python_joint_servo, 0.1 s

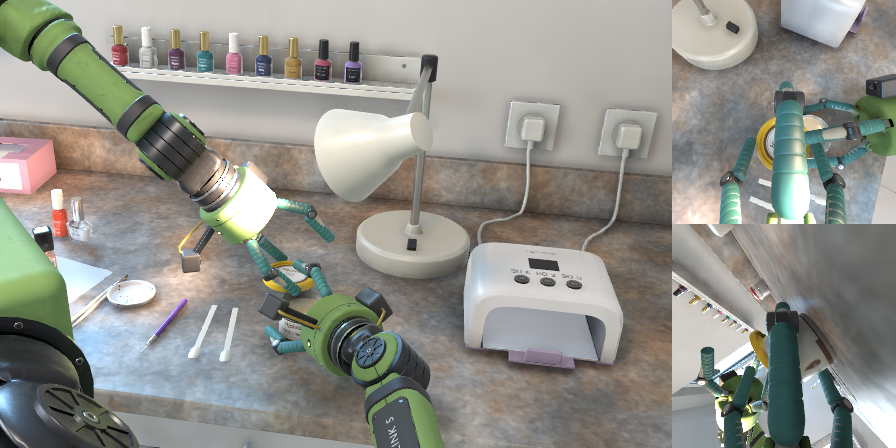R joints 47 16 -66 87 -83 26 -140, 494 179 42, 17 96 -21, -4 -21 -98, 92. L joints -42 128 25 129 45 -30 108, 512 206 87, 64 -25 -73, 2 -94 34, 83. Torso joints 721. Camera 31 -489 548, 55 71 -43, 80 -59 4
right.servo_j([0.817, 0.278, -1.147, 1.513, -1.442, 0.461, -2.451])
right.gripper.move(0.092)
left.servo_j([-0.728, 2.226, 0.440, 2.255, 0.792, -0.530, 1.879])
left.gripper.move(0.083)
torso.move(0.721)

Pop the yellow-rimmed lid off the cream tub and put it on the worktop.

right.servo_j([0.806, 0.318, -1.129, 1.547, -1.419, 0.478, -2.467])
left.servo_j([-0.653, 2.377, 0.117, 2.006, 0.986, -0.015, 1.564])
left.gripper.move(0.067)
